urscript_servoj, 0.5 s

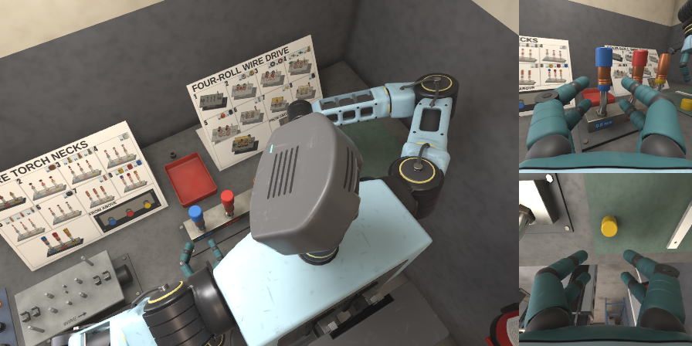R joints 77 59 -96 123 -91 85 -24, 321 -193 125, -26 1 -96, -3 -100 0, 47, tips 18 -31 131, 19 32 131, -19 31 132, -19 -31 131. L joints 30 56 -121 113 -101 -91 -141, 290 150 120, 90 -38 22, -39 -92 0, 42, tips 19 29 131, 19 -30 132, -19 -29 131, -19 29 131. Torso joints 776. Base. Camera -88 165 1079, 45 -23 -86, -49 -87 -2
servoj([1.3433, 1.0258, -1.6730, 2.1455, -1.5871, 1.4914, -0.4207]) # right
rq_move(148) # right
set_thumb([0.018, -0.031, 0.131]) # right
set_index([0.019, 0.032, 0.131]) # right
set_middle([-0.019, 0.031, 0.132]) # right
set_ring([-0.019, -0.031, 0.131]) # right
servoj([0.5157, 0.9767, -2.1082, 1.9641, -1.7688, -1.5897, -2.4611]) # left
rq_move(159) # left
set_thumb([0.019, 0.029, 0.131]) # left
set_index([0.019, -0.030, 0.132]) # left
set_middle([-0.019, -0.029, 0.131]) # left
set_ring([-0.019, 0.029, 0.131]) # left
set_torso([0.776])
set_base([0.000, 0.000, 0.0000])

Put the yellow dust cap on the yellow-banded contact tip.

servoj([1.2347, 1.0028, -1.7421, 2.0575, -1.7155, 1.3757, -0.4678]) # right
set_index([0.019, 0.031, 0.131]) # right
set_ring([-0.019, -0.031, 0.132]) # right
servoj([0.5150, 0.9758, -2.1079, 1.9634, -1.7688, -1.5906, -2.4615]) # left
set_index([0.019, -0.029, 0.131]) # left
set_middle([-0.019, -0.028, 0.131]) # left
set_base([0.000, 0.000, -0.0003])
